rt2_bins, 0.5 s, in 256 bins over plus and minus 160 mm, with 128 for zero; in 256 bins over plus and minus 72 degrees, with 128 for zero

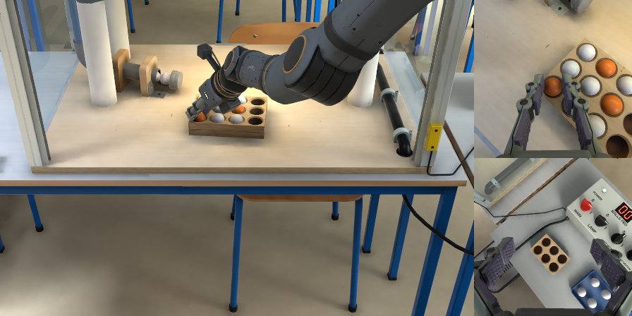R 520 -232 239, 32 46 -83, 75 -66 -7, 106. L 538 566 55, 52 43 -74, 64 -77 0, 27. Camera -640 479 769, 81 0 -58, 0 -100 0

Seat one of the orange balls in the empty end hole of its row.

0 128 128 128 128 128 128 0 126 111 158 128 128 128 205
